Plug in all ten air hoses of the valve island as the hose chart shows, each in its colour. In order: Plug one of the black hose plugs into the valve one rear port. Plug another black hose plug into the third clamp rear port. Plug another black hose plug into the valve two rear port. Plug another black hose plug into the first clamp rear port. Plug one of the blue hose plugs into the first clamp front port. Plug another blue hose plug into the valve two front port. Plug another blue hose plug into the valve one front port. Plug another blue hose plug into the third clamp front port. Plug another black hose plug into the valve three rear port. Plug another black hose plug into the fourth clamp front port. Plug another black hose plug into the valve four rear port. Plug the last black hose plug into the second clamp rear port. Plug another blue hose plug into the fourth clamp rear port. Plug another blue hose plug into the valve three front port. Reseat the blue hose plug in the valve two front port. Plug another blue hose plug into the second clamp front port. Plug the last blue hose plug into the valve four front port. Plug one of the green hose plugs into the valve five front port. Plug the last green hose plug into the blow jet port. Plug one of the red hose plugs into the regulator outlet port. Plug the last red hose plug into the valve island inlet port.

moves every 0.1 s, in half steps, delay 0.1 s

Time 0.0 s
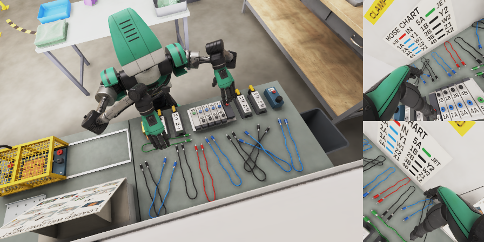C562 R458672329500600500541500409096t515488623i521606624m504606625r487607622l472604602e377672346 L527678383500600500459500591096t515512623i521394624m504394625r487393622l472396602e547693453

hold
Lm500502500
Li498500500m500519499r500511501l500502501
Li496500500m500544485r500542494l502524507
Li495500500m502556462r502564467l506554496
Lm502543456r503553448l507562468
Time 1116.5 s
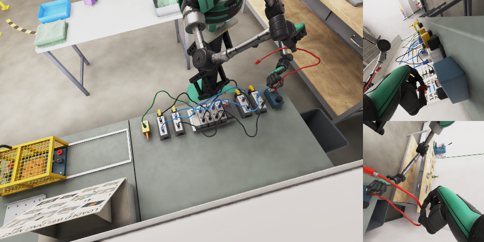C562 R606639410565573480529499596000t517538608i519553609m507546562r490543556l478542551e510653416 L618720416507516401599513509001t511465605i518442609m507455562r489457556l478459551e629679541

L500508500498500504500
L500508500
L500508500498500501500
L500508500499500503500
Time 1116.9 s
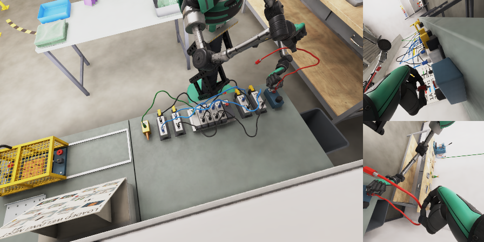C562 R606639410565573480529499596000t517538608i519553609m507546562r490543556l478542551e510653416 L618721416507515401598515509001t511465605i518442609m507455562r489457556l478459551e628680540

L499508498
L499506498498500504500
L500504500498500501500
hold
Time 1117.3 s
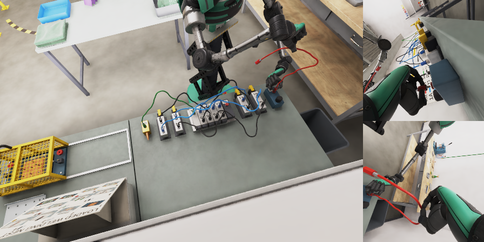C562 R606639410565573480529499596000t517538608i519553609m507546562r490543556l478542551e510653416 L618723416507514401598517509001t511465605i518442609m507455562r489457556l478459551e626681538

hold
L500502500
L500506500
L500508500
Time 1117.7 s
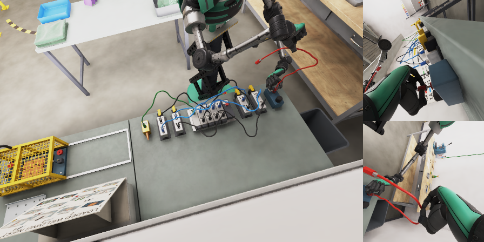C562 R606639410565573480529499596000t517538608i519553609m507546562r490543556l478542551e510653416 L618723416507514401598517509001t511465605i518442609m507455562r489457556l478459551e626681538

L498508501
L498506501
L501506502t502488493i504518487
L503506501
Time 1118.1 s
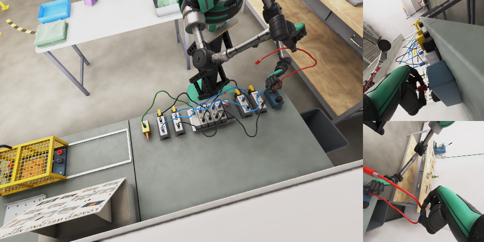C562 R606639410565573480529499596000t517538608i519553609m507546562r490543556l478542551e510653416 L618725416507514401598517509001t510465605i518442609m507455562r489457556l478459551e625681538

L503508501
L504508502
L504508502
L504508502
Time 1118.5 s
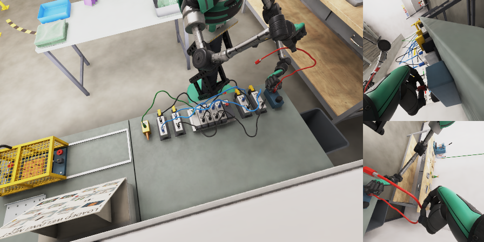C562 R606639410565573480530499596000t517538608i519553609m507546562r490543556l478542551e510653416 L618725416506514401598517509001t509464605i518442609m507455562r489457556l478459551e625682537

hold
L503500501
hold
hold
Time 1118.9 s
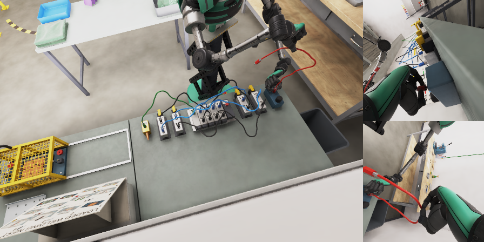C562 R606639410565573480529499596000t517538608i519553609m507546562r490543556l478542551e510653416 L618725416507514401598517509001t509464605i518443609m507455562r489457556l478459551e625682537

hold
L501500502
hold
L503500501
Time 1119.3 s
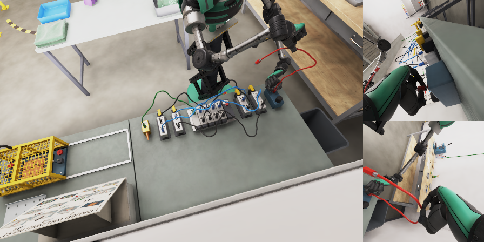C562 R606639410565573480529499596000t517538608i519553609m507546562r490543556l478542551e510653416 L618725416507514401598517509001t509464605i518443609m507455562r489457556l478459551e625682537

L504498502506500501500
L504498502508500502500
L506498501510500500500
L504500502509500499500
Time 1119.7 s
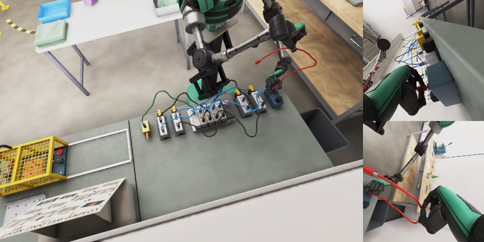C562 R606639410565573480530499596000t517538608i519553609m507546562r490543556l478542551e510653416 L618725416507518402598518510001t510464605i518443609m507455562r489457556l478459551e627680538

L504500502509500499500
L505500504508500502500
L507500503508500502500
L507500503507500500500
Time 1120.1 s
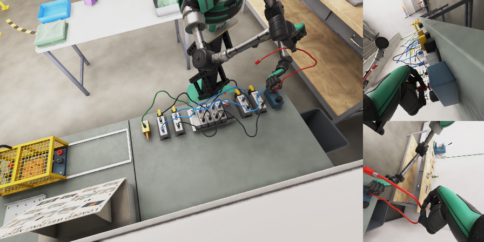C562 R606639410565573480530499596000t517538608i519553609m507546562r490543556l478542551e510653416 L618725416507523403598517511001t510464605i518442609m507455562r489457556l478459551e629679538

hold
hold
hold
L505504504
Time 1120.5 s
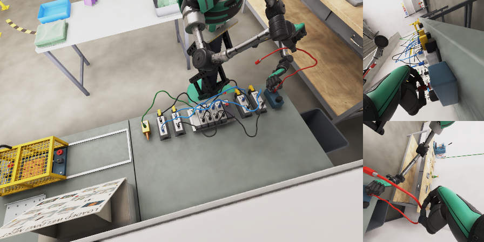C562 R606639410565573480529499596000t517538608i519553609m507546562r490543556l478542551e510653416 L619725416507526404598517511001t511464605i518442609m507455562r489457556l478459551e629678538

L503510505
L503516505
L503520505t502489494i504518485
L503522505
L503522505
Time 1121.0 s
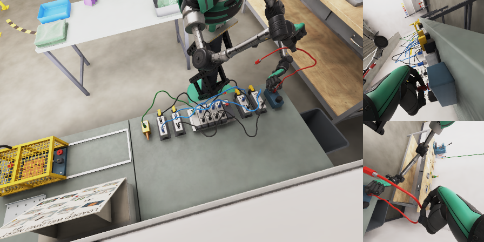C562 R606639410565573480529499596000t517538608i519553609m507546562r490543556l478542551e510653416 L619727416506525403598517511000t509464605i519442609m507455562r489457556l478459551e628679537

L505522504
L505524504t506491496i503518486
L505524504
L505524504
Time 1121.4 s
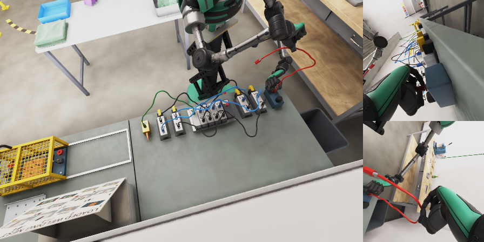C562 R606639410565573480529499596000t517538608i519553609m507546562r490543556l478542551e510653416 L618728416506525403598517511000t506463604i519442609m507455562r489457556l478459551e628679537

L505526504t513488493i503517488
L505528504
hold
L503524505
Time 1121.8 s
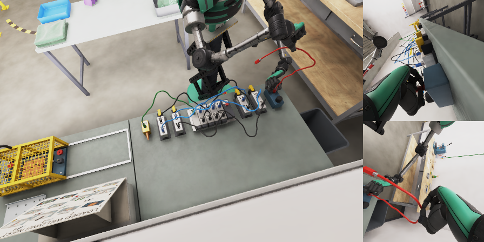C562 R606639410565573480529500596000t517538608i519553609m507546562r490543556l478542551e510653416 L619729416506525403598517511001t510464605i518441609m507455562r489457556l478459551e627680536

L502526503
L502528503
L502528503
hold
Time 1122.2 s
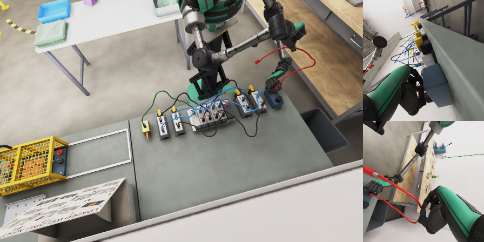C562 R606639410565573480529500596000t517538608i519553609m507546562r490543556l478542551e510653416 L619729416506524403598518511001t510464604i518441610m507455562r489457556l478459551e627680536

L502528503
hold
L502530503
hold
hold
